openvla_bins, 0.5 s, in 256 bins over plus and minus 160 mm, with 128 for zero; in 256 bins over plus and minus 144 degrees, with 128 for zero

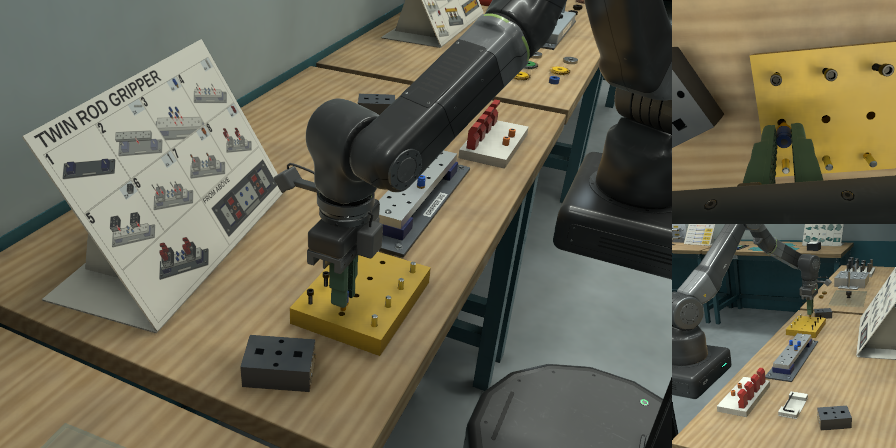R 10 90 893, -1 85 53, 46 -47 75, 13. Base. Camera 616, 1 -85 -53

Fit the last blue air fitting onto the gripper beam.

161 60 174 128 128 128 0 128 128 128
